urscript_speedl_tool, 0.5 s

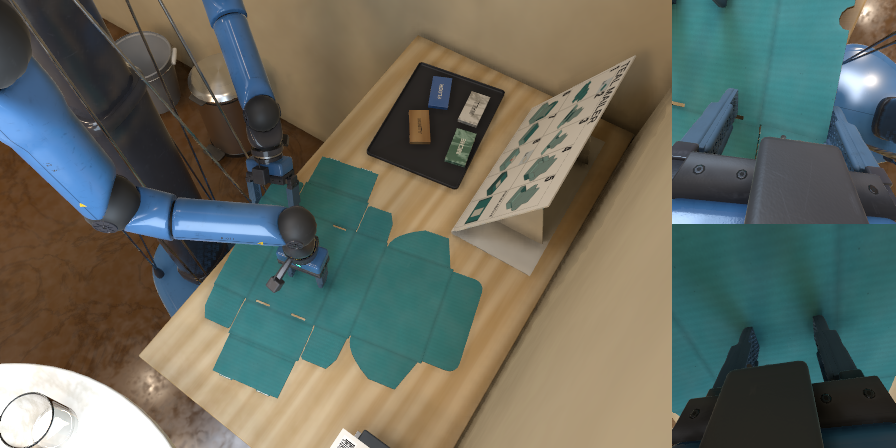R -110 1098 462, 0 100 0, 92 0 -39, 59. L -186 1087 626, 4 84 -54, -89 28 36, 93. Base. Camera 1912, -4 88 47, 100 4 0

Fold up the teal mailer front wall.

speedl(in_tool([0.000, 0.000, 0.000, 0.00, 0.00, 0.00]), a=5) # right
rq_move(92) # right
speedl(in_tool([0.017, -0.030, -0.030, 0.00, 0.00, 0.00]), a=5) # left
rq_move(5) # left
set_base([0.000, 0.000, 0.000])
